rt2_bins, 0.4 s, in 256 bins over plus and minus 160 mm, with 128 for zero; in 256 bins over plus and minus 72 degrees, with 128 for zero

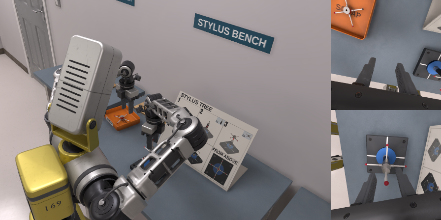R 376 89 163, 0 0 -100, 89 46 0, 40. L 381 330 196, 0 0 -100, 19 -98 0, 42. Base. Camera -114 -633 927, 50 66 -56, 82 -56 7

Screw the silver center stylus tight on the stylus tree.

0 117 120 182 128 128 135 163 128 128 128 128 128 128 158 128 128 128
